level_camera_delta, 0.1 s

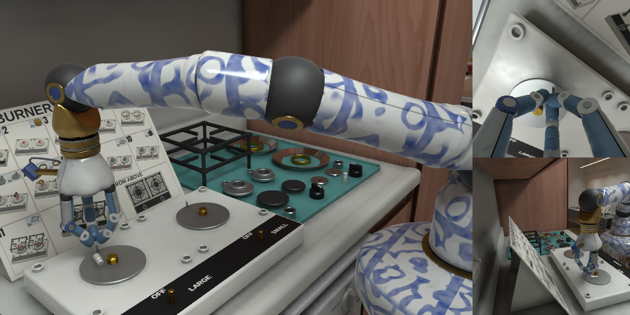R -246 385 639, 0 100 0, 59 0 81, 0, tips 0 -11 147, 2 1 143, -8 7 147. Base. Camera 472, -1 36 93, 100 2 0

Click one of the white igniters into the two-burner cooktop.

R500492500t500505500i502502504m503497500 B500500500
